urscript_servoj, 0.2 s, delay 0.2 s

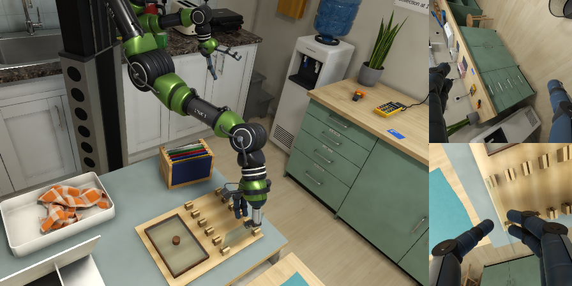R joints 20 34 54 -23 -55 -143, 675 -473 128, 0 1 -100, -65 76 1, 18, tips 0 -18 145, 12 17 147, -12 17 147. L joints -2 -28 140 0 -99 0, 404 211 238, 79 -2 -61, -61 2 -79, 126, tips 0 75 145, 12 -74 147, -12 -74 147. Torso joints 828. Base. Camera 687 -1028 779, -18 78 -60, 94 31 12
servoj([0.3497, 0.5990, 0.9410, -0.3930, -0.9538, -2.4929]) # right
rq_move(219) # right
set_thumb([0.000, -0.018, 0.145]) # right
set_index([0.012, 0.017, 0.147]) # right
set_middle([-0.012, 0.017, 0.147]) # right
servoj([-0.0309, -0.4954, 2.4354, -0.0003, -1.7208, 0.0038]) # left
rq_move(0) # left
set_thumb([0.000, 0.075, 0.145]) # left
set_index([0.012, -0.074, 0.147]) # left
set_middle([-0.012, -0.074, 0.147]) # left
set_torso([0.828])
set_base([0.000, 0.000, 0.0000])

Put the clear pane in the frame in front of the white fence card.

servoj([0.3474, 0.5998, 0.9171, -0.4026, -0.9315, -2.4781]) # right
rq_move(220) # right
set_thumb([0.000, -0.017, 0.145]) # right
set_index([0.012, 0.017, 0.146]) # right
